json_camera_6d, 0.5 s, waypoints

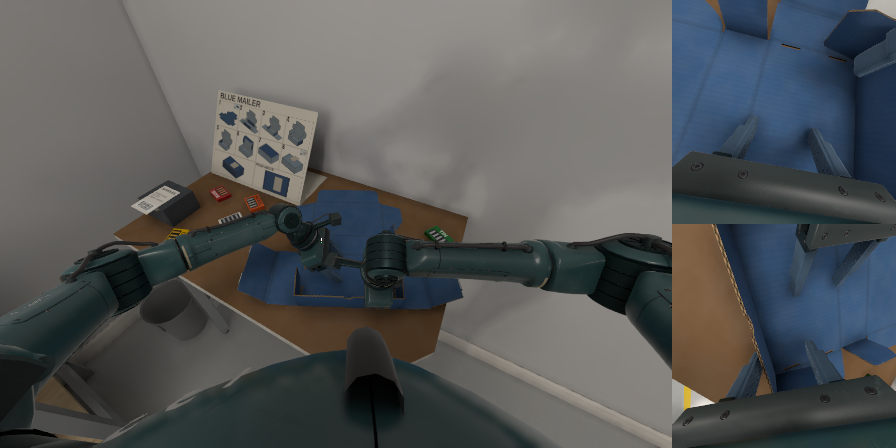R 79 145 569, 2 45 89, 2 -89 45, 58. L 5 111 671, 56 59 58, -4 72 -70, 69. Base. Camera 574, 0 -70 -71
{"right": {"position": [0.079, 0.145, 0.569], "rotation": [-1.000, -0.014, 0.024, 0.023, -0.893, 0.449], "gripper": 0.058}, "left": {"position": [0.005, 0.111, 0.671], "rotation": [0.824, -0.372, -0.427, -0.038, 0.716, -0.697], "gripper": 0.069}, "base": [0.000, 0.000, 0.000]}

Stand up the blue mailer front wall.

{"right": {"position": [0.057, 0.180, 0.592], "rotation": [-1.000, -0.022, 0.015, 0.026, -0.718, 0.696], "gripper": 0.000}, "left": {"position": [-0.001, 0.099, 0.665], "rotation": [0.857, -0.336, -0.391, -0.039, 0.714, -0.699], "gripper": 0.070}, "base": [0.000, 0.000, 0.000]}
